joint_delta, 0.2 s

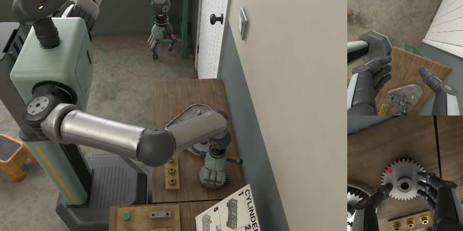R joints 102 28 -124 83 -65 12 -113, 591 -231 34, -1 -5 -100, -21 -98 5, 54, tips 0 -37 145, 23 35 146, 0 35 147, -23 34 146. L joints 135 66 -127 129 -84 17 -13, 400 339 192, 0 0 -100, 95 31 0, 60, tips 0 40 145, 23 -38 147, 0 -38 147, -23 -38 147. Torso joints 703. Base. Camera 432 -778 1093, 1 62 -78, 100 -2 -1

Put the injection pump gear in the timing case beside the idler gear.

R496509501502511496496499t500501500i500500500m500500499r500500501 L500500500499500500500499t500500500i500500500m500500500r500500500 B500500500
